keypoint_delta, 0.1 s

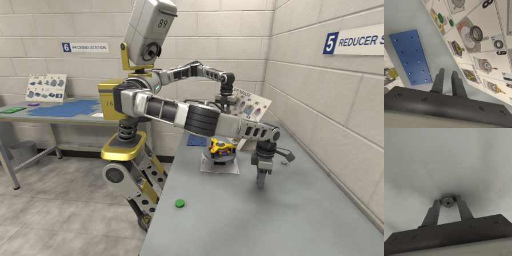R 272 470 599, 0 100 0, -25 0 -97, 39. L 190 337 1014, 0 100 0, 88 0 -48, 18. Base. Camera 485, 0 38 93, 100 -1 0

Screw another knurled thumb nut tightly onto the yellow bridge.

R500500500494500476506500524 B500500500
